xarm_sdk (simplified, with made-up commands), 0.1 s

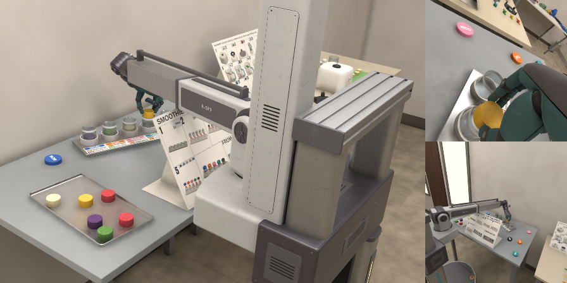R 752 -327 98, 1 0 -100, -47 -88 0, 34, tips 15 19 122, 24 68 123, 7 69 122, -8 29 64, -17 31 57. Base. Camera -549 1120 914, 51 -74 -44, -80 -59 6
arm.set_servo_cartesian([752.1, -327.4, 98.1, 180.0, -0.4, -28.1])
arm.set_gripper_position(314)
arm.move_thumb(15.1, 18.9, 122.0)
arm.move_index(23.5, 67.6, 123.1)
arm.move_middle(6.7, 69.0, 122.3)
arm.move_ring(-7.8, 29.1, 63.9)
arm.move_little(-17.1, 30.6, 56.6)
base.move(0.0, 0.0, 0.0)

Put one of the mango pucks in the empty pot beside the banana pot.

arm.set_servo_cartesian([751.8, -327.3, 94.0, 179.9, -0.5, -28.1])
arm.set_gripper_position(173)
arm.move_thumb(16.1, 29.2, 120.1)
arm.move_index(22.5, 61.2, 122.0)
arm.move_middle(6.8, 65.6, 121.3)
arm.move_ring(-8.3, 28.5, 63.2)
arm.move_little(-16.4, 30.7, 57.7)
base.move(0.0, 0.1, 0.0)
